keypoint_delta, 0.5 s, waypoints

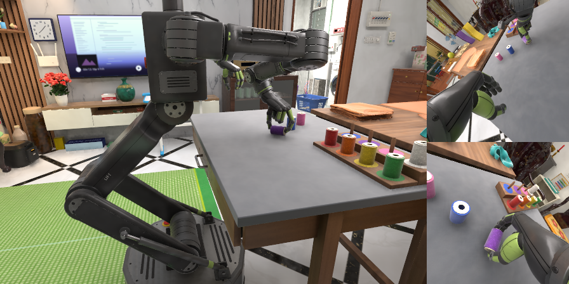R 244 265 900, -2 100 2, 80 2 -60, 52, tips 15 14 125, 24 81 126, 7 81 125, -10 42 58, -22 41 52. L 94 152 1249, 8 100 -4, -86 9 50, 30, tips 15 -25 124, 21 -69 126, 4 -69 125, -12 -69 122, -28 -72 109. Base. Camera 1041, -1 33 94, 100 2 0

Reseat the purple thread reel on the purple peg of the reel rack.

R496504502518501488494498506t500507499i500496500m500497499r500500500l500500500 L500500500504500498496501503t500500500i500500500m500501500r500501500l500500500 B500500500
